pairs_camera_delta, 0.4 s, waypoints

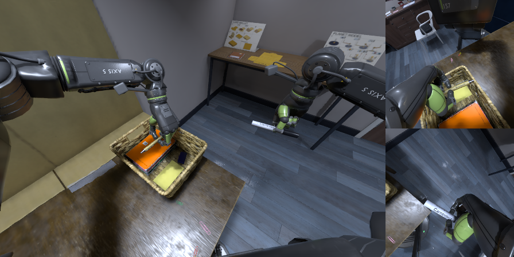R 276 17 465, -28 93 22, 38 -10 92, 3, tips 17 33 106, 19 58 108, 6 45 63, -10 43 56, -22 42 51. L -119 45 473, -33 73 60, -75 -59 30, 0, tips 18 -35 106, 19 -55 108, 6 -44 66, -10 -42 59, -22 -40 54. Base. Head -8 46. Camera 1350, 0 -69 -72

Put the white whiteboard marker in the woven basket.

R: position x=+1 y=+0 z=+1 grip=-3 thumb thumb_x=+0 thumb_y=+3 thumb_z=-2 index index_x=+1 index_y=-6 index_z=-3 middle middle_x=+0 middle_y=+0 middle_z=+0 ring ring_x=+0 ring_y=+0 ring_z=+0 little little_x=+1 little_y=-1 little_z=+1 | L: position x=+0 y=+42 z=+43 rotation rx=-0.1 ry=-4.4 rz=-4.4 thumb thumb_x=+0 thumb_y=-3 thumb_z=-2 index index_x=+1 index_y=+3 index_z=-2 middle middle_x=+0 middle_y=+0 middle_z=+1 ring ring_x=+0 ring_y=+0 ring_z=+0 little little_x=+0 little_y=+0 little_z=+0 | base forward=+0 left=+0 turn_left=+0.0 | head pan=+0.1 tilt=+0.0
